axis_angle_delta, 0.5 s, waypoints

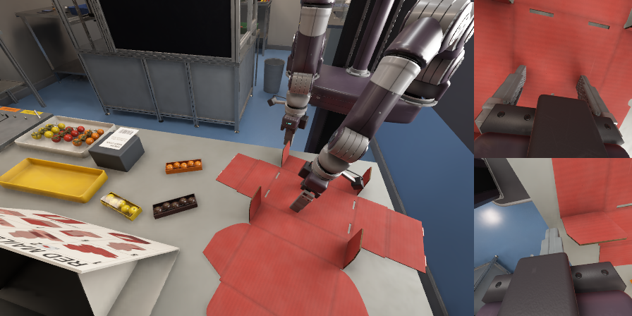R 301 -137 46, -1 0 -100, 100 -1 -1, 0. L 491 -26 18, -1 -26 -97, -100 2 0, 90. Base. Camera 927 -4 527, -64 -36 -68, -49 87 0

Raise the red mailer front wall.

right position: 0.2 0.7 -0.1; rotation: 0.40 0.18 -0.90 0.3
left position: -0.1 0.0 -1.0; rotation: -0.12 -0.02 0.99 0.2; gripper: 9.0
base: 0.0 0.0 0.0
